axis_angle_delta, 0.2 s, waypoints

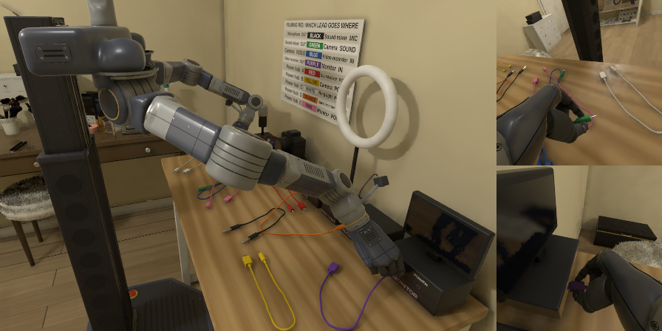R 615 -484 48, 49 -2 -87, -4 -100 0, 4, tips 10 34 122, 16 61 124, 7 45 62, -10 43 56, -22 42 51. L 396 292 68, -26 22 -94, 64 77 0, 0, tips 16 -36 124, 16 -58 125, 6 -45 62, -10 -42 56, -22 -42 51. Base. Camera 132 -900 567, 27 87 -43, 96 -29 0

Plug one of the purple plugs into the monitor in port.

right position: 0.5 0.4 -0.2; rotation: -0.09 -0.27 -0.96 1.6; gripper: 0.0; thumb: 1.2 3.3 -1.6; index: 0.7 -3.4 -1.9; middle: 0.0 0.0 0.0; ring: 0.0 0.0 0.0; little: 0.0 0.0 0.0
left position: 0.1 0.0 0.0; rotation: -0.06 0.99 -0.09 0.1; gripper: 0.0; thumb: 0.2 -2.2 -0.9; index: 0.4 2.0 -0.9; middle: 0.0 0.0 0.0; ring: 0.0 0.0 0.0; little: 0.1 0.0 0.1
base: 0.0 0.0 0.0
